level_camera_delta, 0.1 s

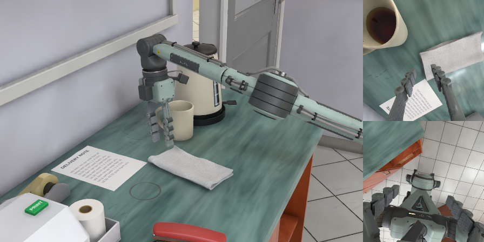R 610 355 1165, 0 100 0, 95 0 30, 116. L -57 557 1062, 7 99 -8, 68 -10 -73, 43. Camera 614, 0 43 90, 100 1 0

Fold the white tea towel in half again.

L507511500500495500500
